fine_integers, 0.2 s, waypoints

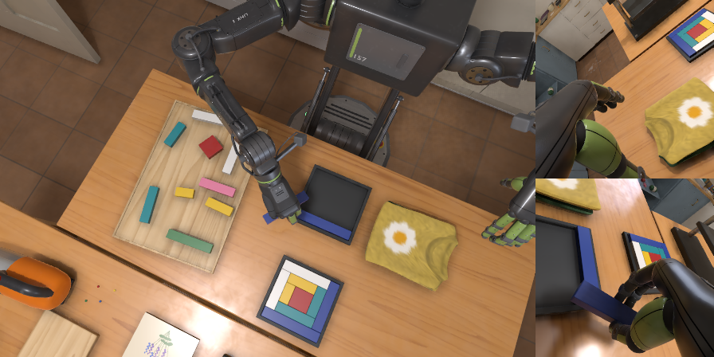R 514 -67 78, 3 4 -100, 58 82 5, 21, tips 15 28 124, 24 63 125, 7 64 124, -10 42 56, -22 42 51. L 384 329 292, 0 0 -100, -100 0 0, 96, tips 15 12 123, 21 -106 124, 4 -106 125, -13 -107 122, -28 -104 102. Base. Camera 692 -32 1014, -24 -12 -96, -41 91 -1
51395,-6706,7837,9459,29746,735,2110,1500,2763,12388,2374,6331,12522,654,6415,12445,-1030,4199,5601,-2192,4213,5067,38396,32855,29219,22220,-22199,-9,9600,1504,1196,12309,2111,-10564,12424,395,-10618,12530,-1255,-10691,12154,-2815,-10438,10222,0,0,0

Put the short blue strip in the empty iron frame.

49456,-2917,7802,7500,30353,758,618,1601,3819,12126,2291,5845,12377,631,6080,12322,-1005,4183,5629,-2138,4171,5086,38399,32871,29134,22219,-22198,1,9600,1502,1196,12309,2111,-10564,12424,395,-10618,12530,-1256,-10691,12154,-2815,-10438,10222,2,2,0
